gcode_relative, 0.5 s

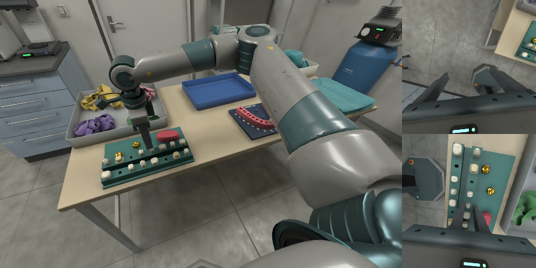R 575 -54 85, 0 0 -100, 99 -10 0, 25. L 441 423 264, 0 0 -100, 33 -94 0, 128. Base. Head -28 44. Camera 128 -36 518, 64 -34 -69, -46 -89 0

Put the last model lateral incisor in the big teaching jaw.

T1 G91 G1 X-1.3 Y-1.4 Z-7.7 A0.0 B0.0 C-0.5 S24.9
